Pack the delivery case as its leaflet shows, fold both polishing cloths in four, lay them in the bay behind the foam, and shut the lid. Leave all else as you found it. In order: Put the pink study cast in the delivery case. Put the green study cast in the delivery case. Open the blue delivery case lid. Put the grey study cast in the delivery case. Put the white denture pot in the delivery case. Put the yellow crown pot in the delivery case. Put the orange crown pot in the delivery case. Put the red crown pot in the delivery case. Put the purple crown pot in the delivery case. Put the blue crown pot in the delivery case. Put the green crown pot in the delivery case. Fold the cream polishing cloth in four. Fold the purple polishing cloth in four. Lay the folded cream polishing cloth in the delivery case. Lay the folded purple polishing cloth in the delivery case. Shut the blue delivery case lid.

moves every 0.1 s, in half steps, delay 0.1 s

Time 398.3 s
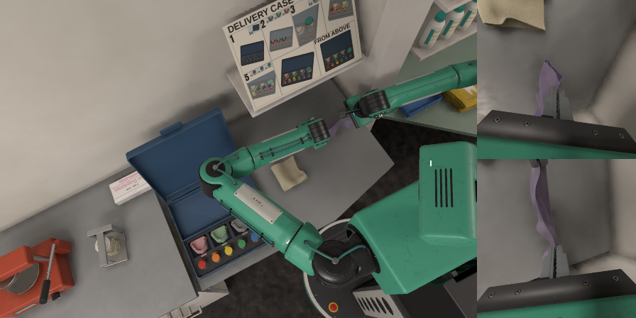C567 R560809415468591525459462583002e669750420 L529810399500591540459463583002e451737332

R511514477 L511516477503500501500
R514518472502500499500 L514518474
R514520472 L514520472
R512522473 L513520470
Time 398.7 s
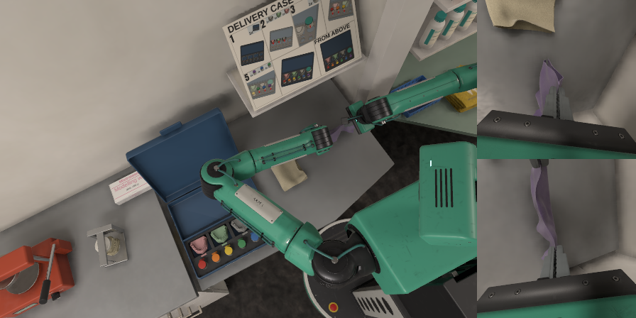C567 R563814410468591526459462583002e670753419 L531815394499591541459462583002e451741332

R514522472 L513522470503500501500
R514522472503500501500 L514522472
R514522472e503512497 L514520472
R513522470 L514520472
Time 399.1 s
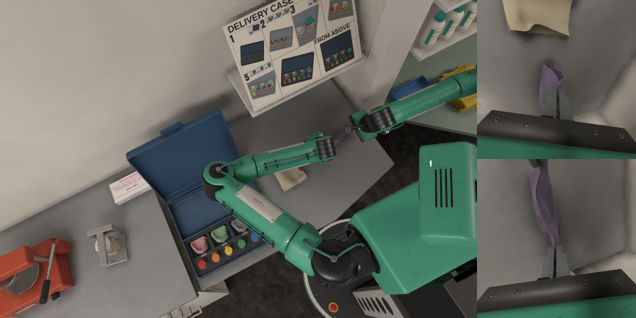C567 R566819404467591527459461583002e671757418 L534820388499591542459461582002e452746332

R512520473 L512522473
R512522473 L512522473503502501500e505516502
R512524475 L514522472e506516504
R514522474503500501500 L514522472e507520502
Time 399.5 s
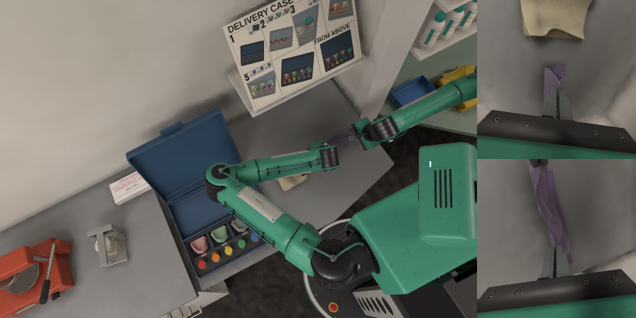C567 R569825398467591527459461583002e672761416 L537825382499590543460460582002e453750332

R514520472 L512522475
R513522470 L512522475
R514522472 L514522472
R514520472 L514520472
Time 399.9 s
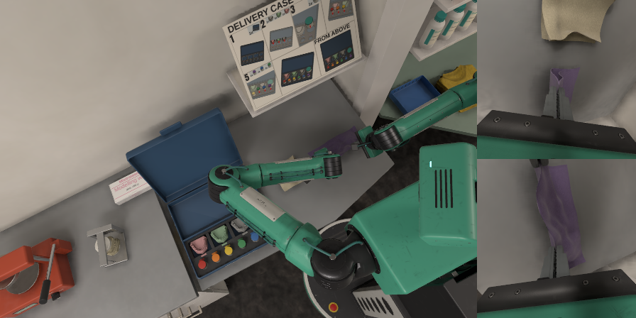C567 R572830392467590528460460582002e673765415 L540830377499590543460460582002e454755332

R514520472 L513522470
R512522473 L514520472
R511522471 L515520471
R512520473 L514520472
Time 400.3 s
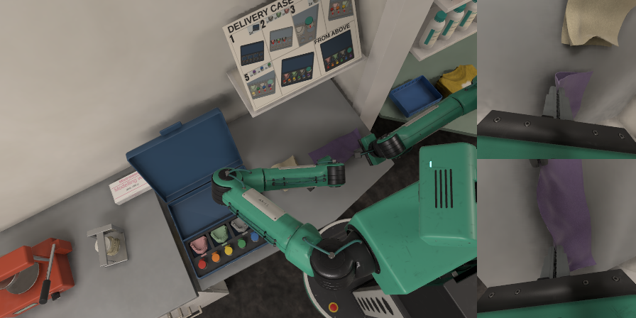C567 R574835386467590528460460582002e674769413 L543835371499590543460460582002e456761332

R511514477 L511516477
R507508483e499504498 L507510485
R505504490e496498501 L503504490
hold
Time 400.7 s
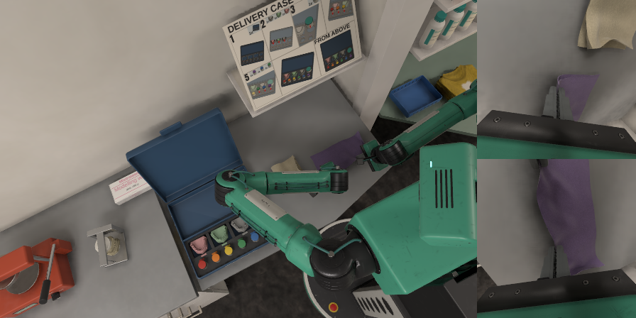C567 R576837383467590528460460582002e674771412 L545838367499590543460460582002e457764332

hold
hold
R499498498500500500514 L499498498503498501515
R501496497500500500522 L501496496503498501522
R501496496
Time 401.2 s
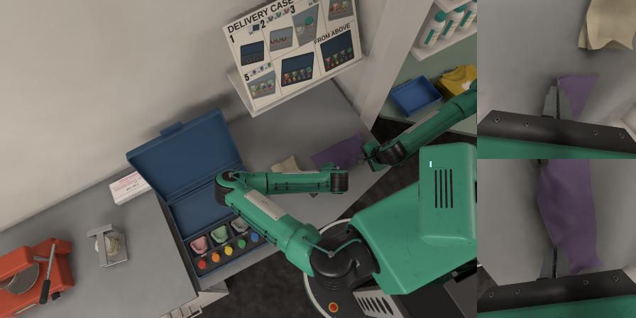C567 R576837383467590528460460582024e674771412 L545838367498590544459459582017e457764332

R502494493 L502494493e499492504
R502492489 L508482480
R506488485 L513470470497500499500
R508482480497500499500 L510466475494492496500
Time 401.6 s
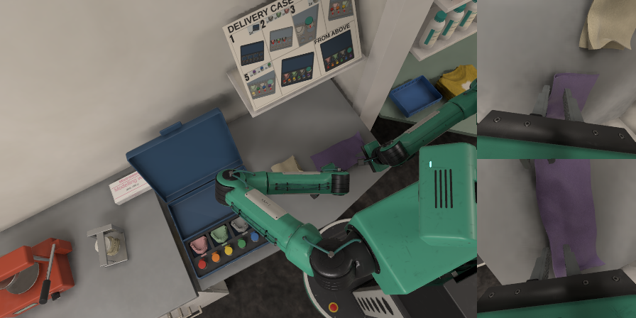C567 R577836382467590528460460582024e674771412 L545836365498590544459459582024e457763333

R508480480497500497504 L503468484492484496506
R508480487497500497500 L493472492490476495500
R509480490495500498500 L484474497489472493510
R510482499492500494500 L478476497489470493500
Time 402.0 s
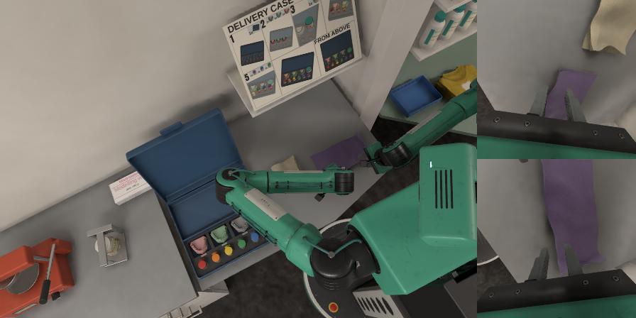C567 R579832378468591525459463583028e675769412 L546828362496593537446467577034e456762332

R511484502489500493505 L476478498490470495504e485486488
R513484506489500493500 L472480499488470496500e485486486
R515482512489500493504 L470482500487470494504e481490481
R518484515489500493500 L468486500489470493500
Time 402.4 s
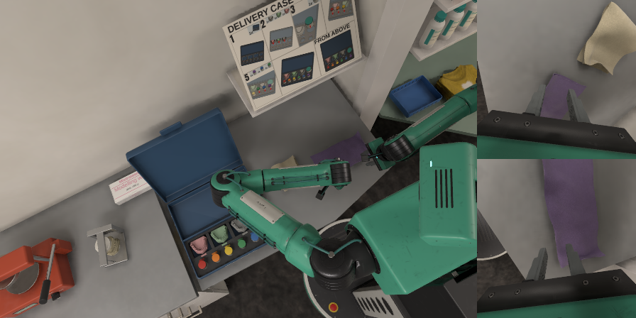C567 R581828380473595518457472586037e678764413 L540824362493596527428476565042e453760329

R516484516489500493504 L466488501490470495503
R517484518489500493500 L466494499490470495500
R517484518489500493504 L470498498491470493500
R517486518491502493500 L470498500494470494500
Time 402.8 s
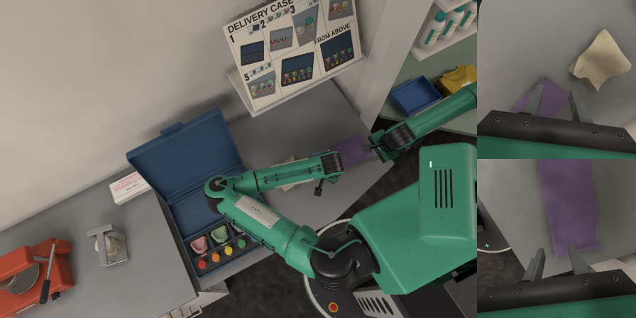C567 R585825383477597511456480588041e682759413 L533822362492598518416483551045e450759325

R517488518491502493500 L466498501496468495500
R519488519491500493500 L467500503499468496500
R519488517492500496500 L466500501499468496500
R517490518495500498500 L466500501498468494500
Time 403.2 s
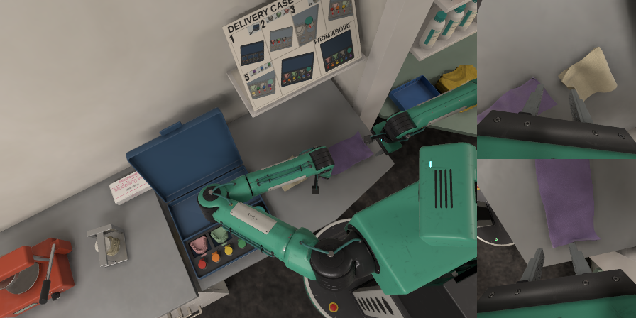C567 R589822388483599503456490589045e688754411 L525822363492599512404489526045e445760317

R515488518497500497500 L465500502498468494503e484494472
R515488518497500497500e516480497 L463500502499468496500
R517490518496500499500 L461500503499468496496
R517492518496500499500 L459502504498468494500
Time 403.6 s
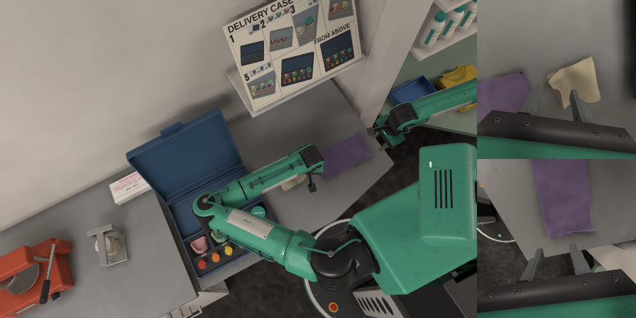C567 R592820392485599500456493589045e691751410 L518822364494599509400493505048e442759312

R517492518497500497500 L459504504496470495500
R517492518497500497500 L459504504497470497500
R517492519497500497500 L456506502499468496500
R517494519497500499500 L454506503498468494500
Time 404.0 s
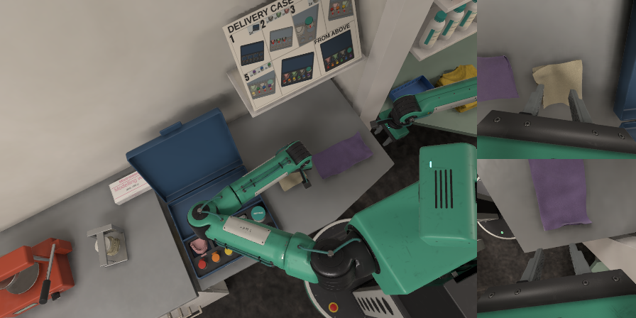C567 R596819396486599497456497590045e695748408 L509823365495600506402496481044e439759304

R517494518497500499500 L454504503498468494503
R513494514497500499500 L466504501499476496500
R508496510497500499500 L477504502499484498500
R504498505 L487502500500492500496
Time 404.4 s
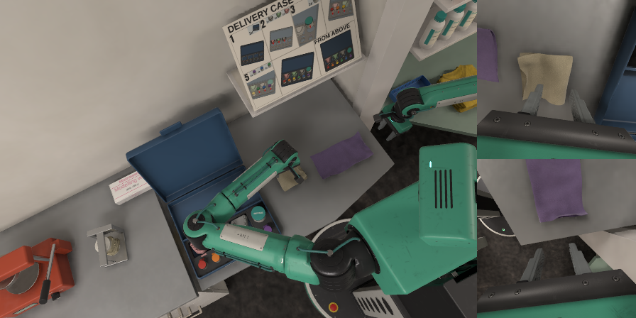C567 R599818401487599494456499590045e698746406 L500824366498600503409500459047e436759297

hold
R501498497
hold
hold
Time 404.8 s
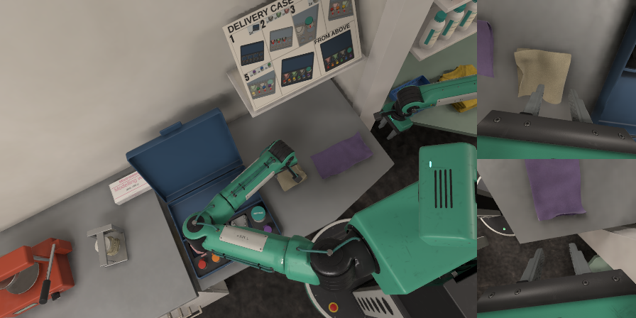C567 R600818402487599494456500590045e698746406 L498825366498600503410500456043e436759296

hold
L497508497
L494520494499500498500
L493532492497500499500
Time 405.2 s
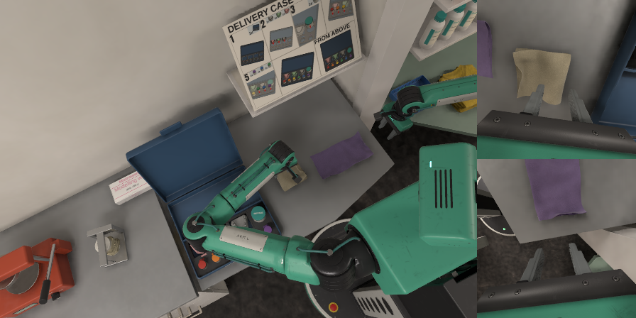C567 R600818402487599494456500590045e698746406 L497826366498600503410500456043e436760296

L495540491
L498542494e504512501
L499540498500500500500
L502532499
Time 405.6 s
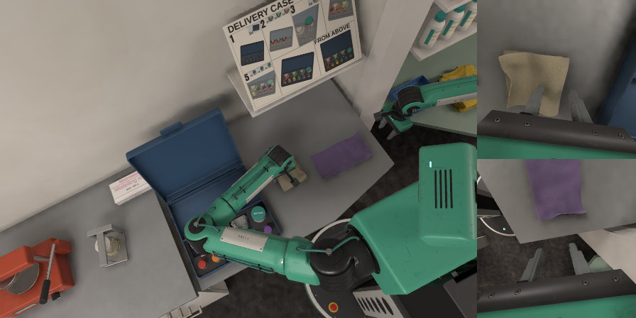C567 R600818402487599494456500590045e698746406 L496837365499600502410500456043e437763295

L499520498
L499508498
hold
hold
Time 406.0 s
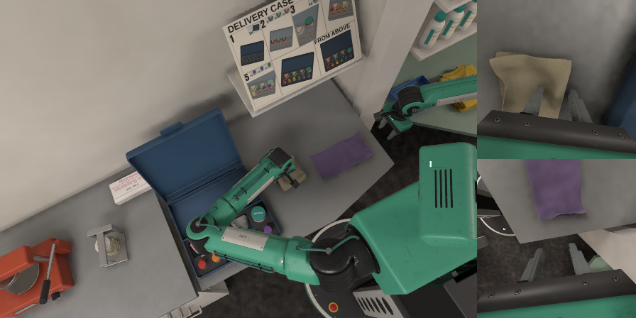C567 R600818402487599494456500590045e698746406 L496840365499600502410500456043e437765295

hold
L499500498
L499502498
L501504497
L501506497
L501506497500500500495
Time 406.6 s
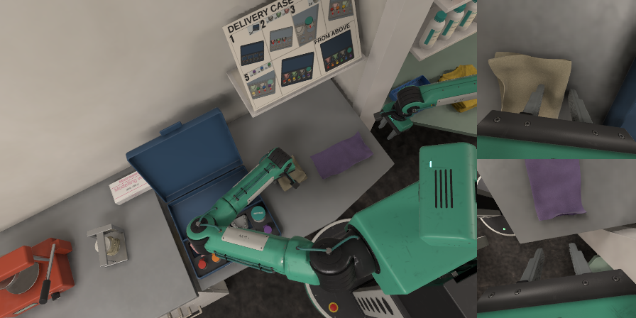C567 R600818402487599494456500590045e698746406 L496840365499600502410500456043e438765295

L502506499
L502506499500500500495
L504506499
L502506499498498501494
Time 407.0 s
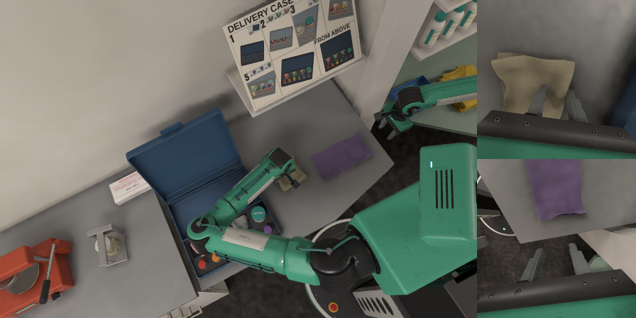C567 R600818401487599494456500590045e698746406 L497841365499600502410501456034e438765295

L504504499
L502504499499500503495
L504506499
L504506499500500500494
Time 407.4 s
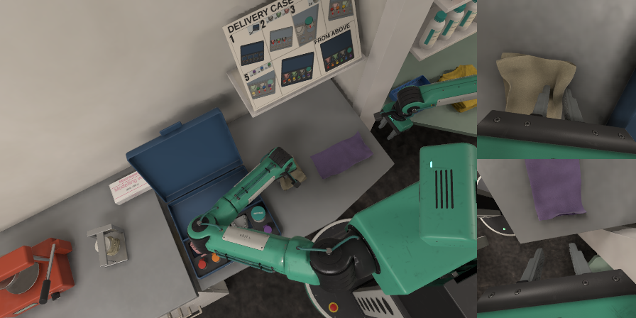C567 R600818402487599494456500590045e698746406 L498841366499600502410500456024e438766296

L504504501
L504504499500500500494
L504506501
L504504501500500500494
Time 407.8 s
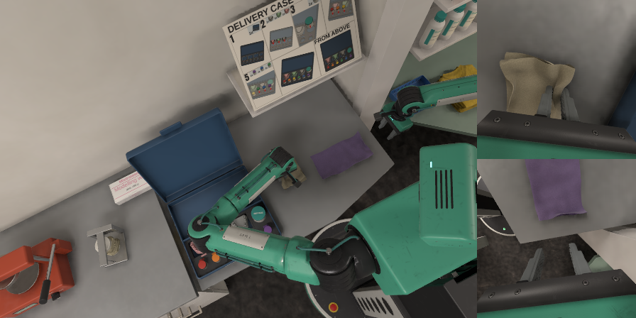C567 R600818402487599494456500590045e698746406 L498841366500600502410500456015e438766297

L504504501
L504504501500500500494
L504504501
L504506501501500502494
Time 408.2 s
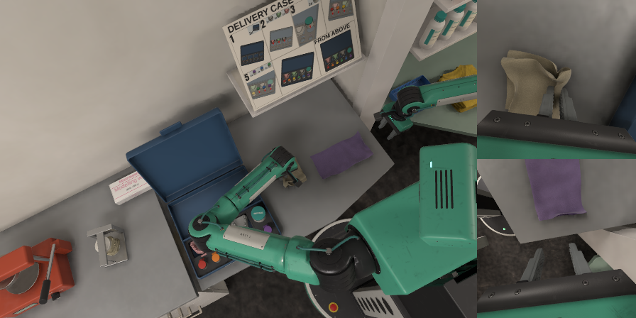C567 R600818401487599494456500590045e698746406 L499840367500600502410500456011e439766298

L506504500501500502494
L504504499500500500495
hold
hold
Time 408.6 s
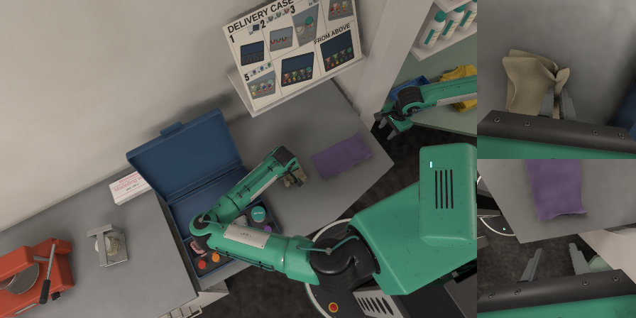C567 R600818402487599494456500590045e698746406 L500840367499600502410500456010e439766298

hold
L502506499
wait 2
L499498498502500495500
L497492497503500490500
L493486498506500487500
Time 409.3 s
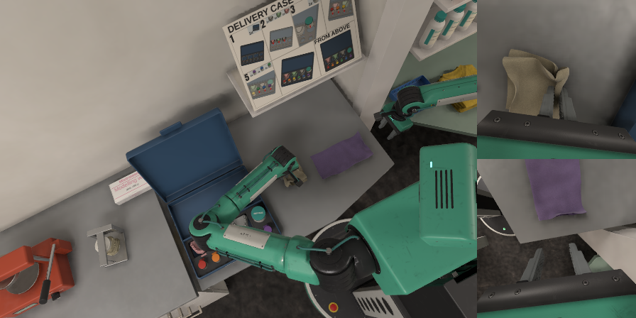C567 R600818402487599494456500590045e698746406 L500840367500600502410501456010e439766297

L490480497507500485500
L489482493507500485500
L488486496509500484500
L482490496507500485500
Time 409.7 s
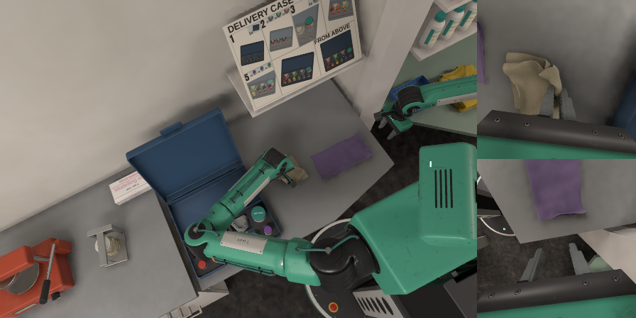C567 R600818401487599494456500590045e698746406 L497837366513599508411515456010e435764287

L477492495507500485500
L477492495507500485500
L475492496508498487500
L475492494508498487500
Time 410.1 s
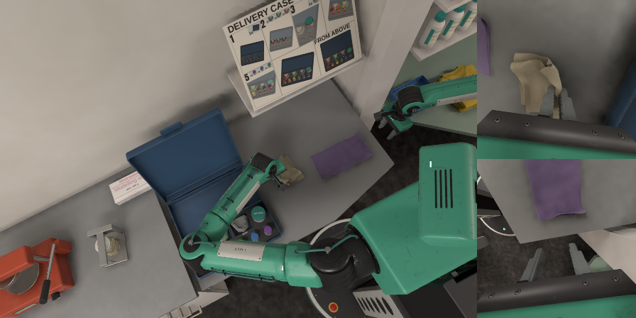C567 R600818402487599494456500590045e698746406 L492835366524596513414528458010e433762278

L475492494507500485500
L475492494507500485500
L477490495506500487500
L478488493506500487500
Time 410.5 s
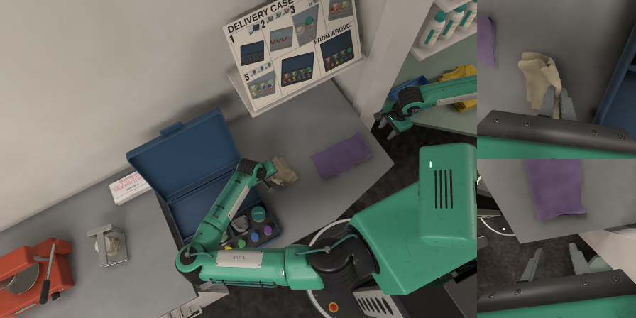C567 R600818401487599494456500590045e698746406 L486833365535592519418539459010e432760270

L478488493506500487500
L479486495506500487500
L479484495507500489500
L481482494507500489500
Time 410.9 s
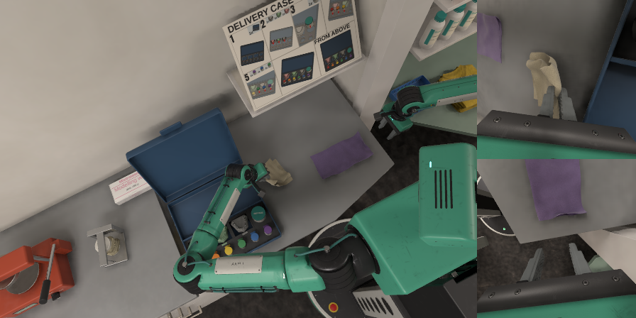C567 R600818401487599494456500590045e698746406 L481831364543587523422549461010e432758264

L482484491506500487500
L485486493505500490500
L488490496504500494500
L495494498501500497500
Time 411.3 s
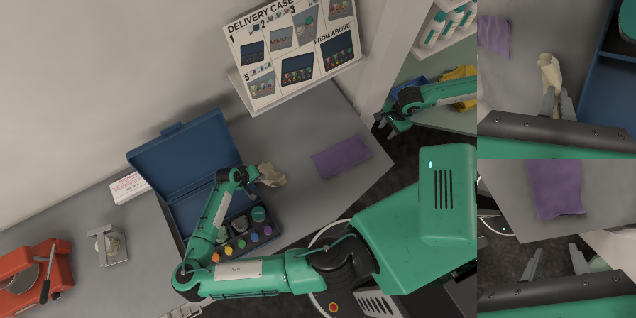C567 R600818401487599494456500590045e698746406 L478828363550583527426556463010e432756260

hold
hold
hold
hold
L496498495
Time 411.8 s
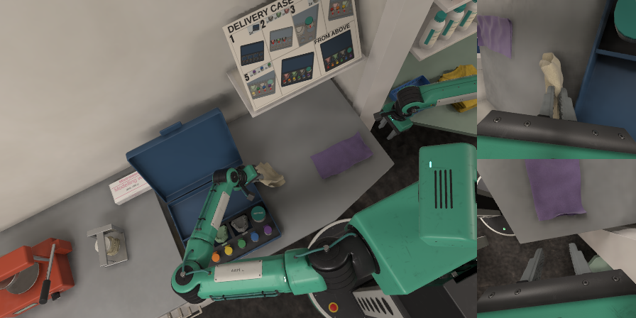C567 R600818402487599494456500590045e698746406 L477827363551582527427557464010e432756260

L491496493501500497500
L483494489
L479494488503500497500
L476496487502500495500
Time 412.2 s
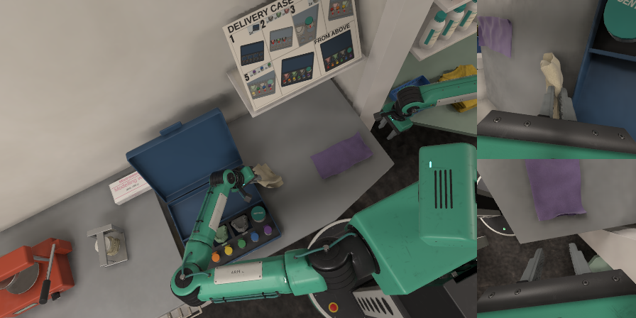C567 R600818401487599494456500590045e698746406 L474827361552581528427559464010e432755258

L477496489
L477498489501500497500
L476498487501500497500
L478498486501500497500
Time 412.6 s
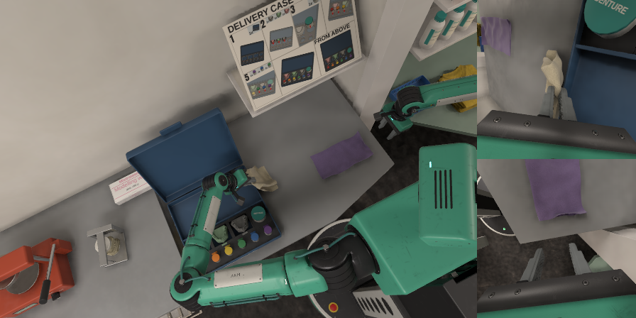C567 R600818402487599494456500590045e698746406 L468826358554579529429562465010e432754254

L479500488501500497500
L479502488503500497500
L477502489
L477504489501500497500
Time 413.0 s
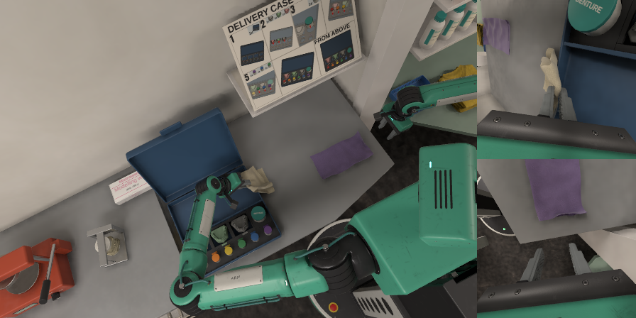C567 R600818401487599494456500590045e698746406 L463827356556577530431563466010e433753252

L481504488
L489502491
hold
hold
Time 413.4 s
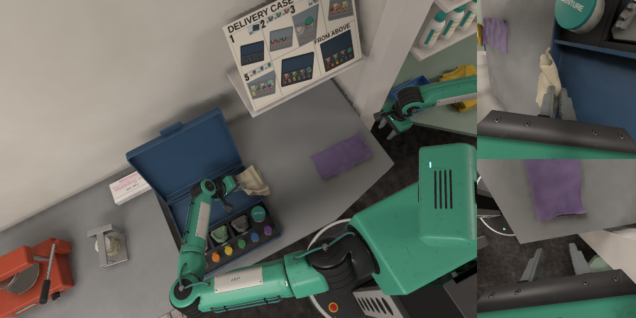C567 R600818401487599494456500590045e698746406 L460828354557577530431564466010e433753251

hold
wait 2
L504496499
hold
L502498499
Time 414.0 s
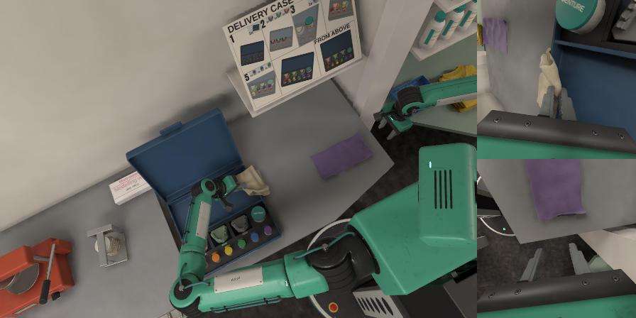C567 R600818401487599494456500590045e698746406 L460828355557577530431564466010e433753251

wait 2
L492502494
L482506489499500503500
L478510486
L478512486499500503500e499494503
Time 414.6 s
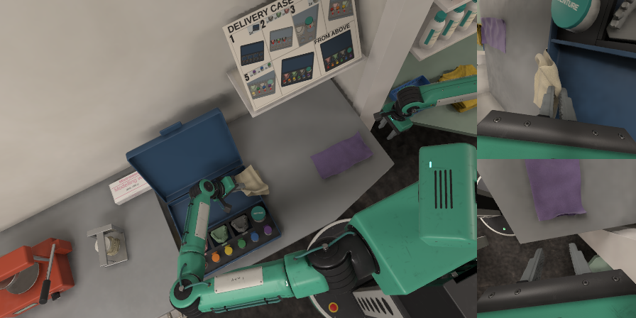C567 R600818401487599494456500590045e698746406 L458829354556577530431564466010e433753250

L479512488499500503500
L479510488499500503500
L478508486499500504500
L478506486498500505500
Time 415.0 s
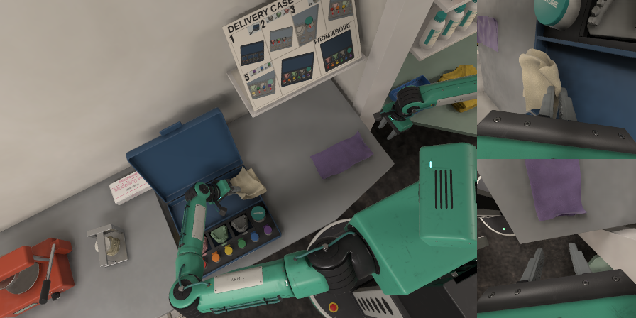C567 R600818401487599494456500590045e698746406 L453832351555578529430562465010e433752250

L478506486
L476506487499500504500
L476504487498500505500
L478504486498500505500
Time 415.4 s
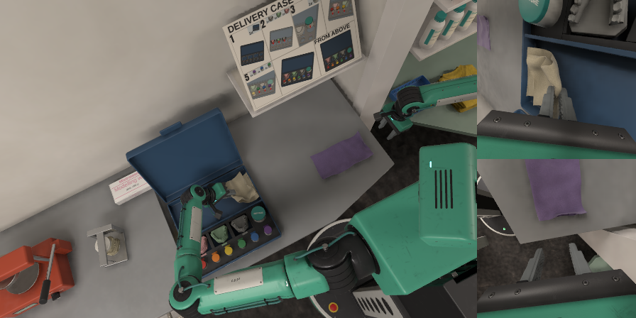C567 R600818401487599494456500590045e698746406 L447833348553580528428560465010e433751249

L478504486
L478504486499500504500
L482502489497500503500
L489500493
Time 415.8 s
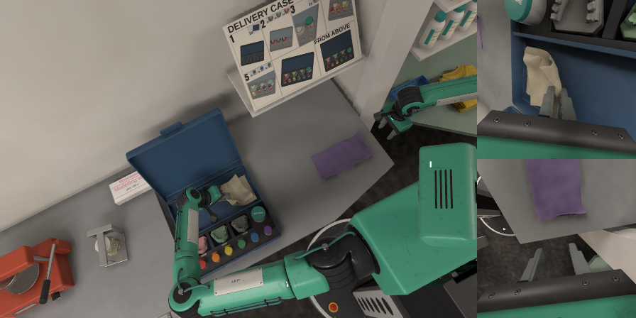C567 R600818401487599494456500590045e698746406 L442835346550582527426557464010e433751248

L497498497
L499498498501500502500
hold
hold
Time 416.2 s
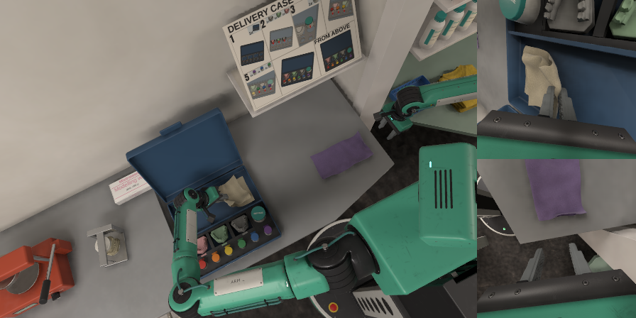C567 R600818401487599494456500590045e698746406 L440835345550583526426556464010e433751248

L494498496
L484498491499500503500
L476498487498500505500
L471498485498498507500
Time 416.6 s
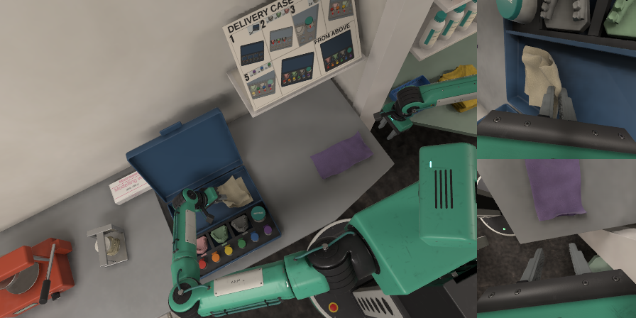C567 R600818401487599494456500590045e698746406 L437835344549584526425555463010e433750247

L468496481496498508500
L468496481496500506500
L468498481498500505500
L468500481498500507500
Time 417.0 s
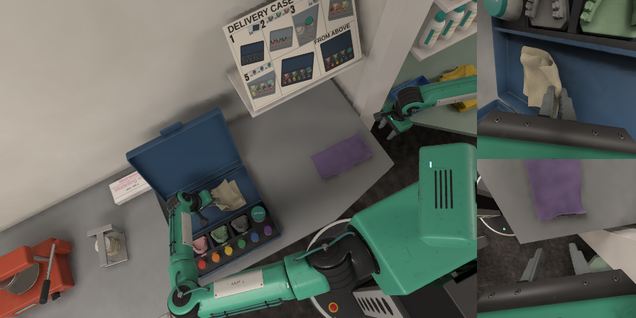C567 R600818401487599494456500590045e698746406 L431835340545586524423551462010e433749246

L468498481496500508500
L471496483496500508500
L469496483496500508500
L467498484496500508500
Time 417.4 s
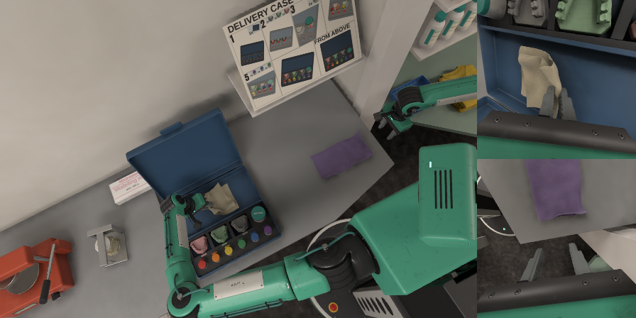C567 R600818401487599494456500590045e698746406 L423835336540589522420545460010e433748245

L468498481496500508500
L468498481495500510500
L468496481495500510500
L469496483496500508500
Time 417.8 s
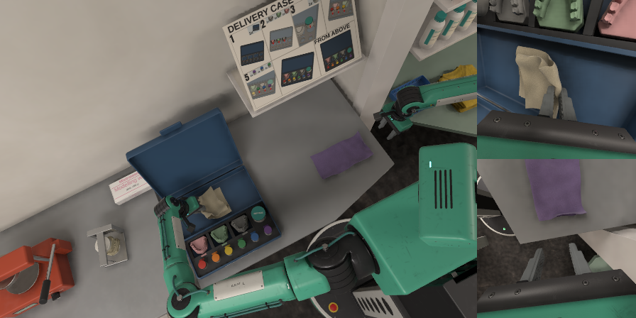C567 R600818401487599494456500590045e698746406 L415835332534592519417539459010e433747244

L476498487498500507500
L484498491498500505500
L494498494
L499498498
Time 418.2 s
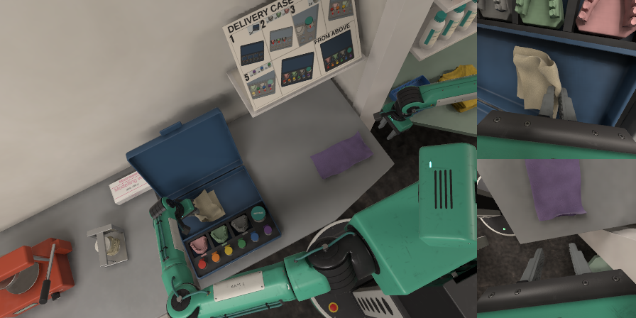C567 R600818401487599494456500590045e698746406 L410835330530594517416535458010e433747244

hold
hold
L499498496
L494500494
L489500491
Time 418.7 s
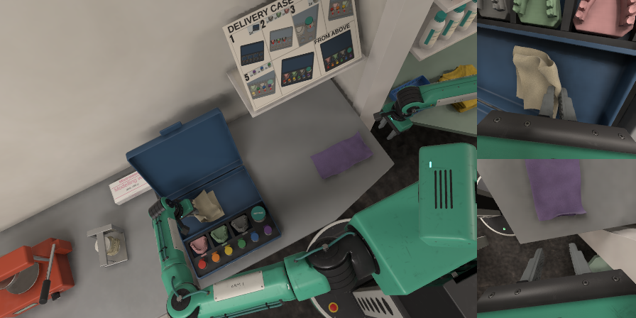C567 R600818401487599494456500590045e698746406 L409835330530594517416534458010e433747244

L488500489
L490500491
L494500494501500502514
L496498495
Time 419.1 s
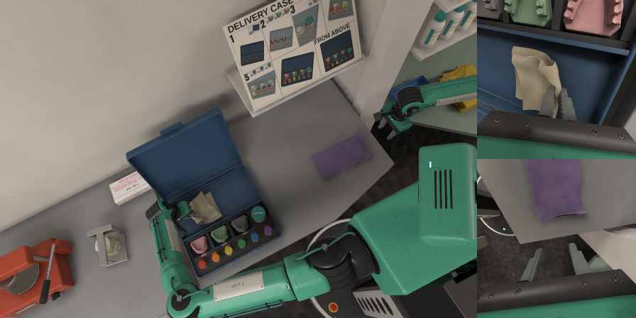C567 R600818401487599494456500590045e698746406 L406836328530594517416535458010e433747244

L498494494
L491492493496500506500
L482488489494500513500
L487480492493500515500
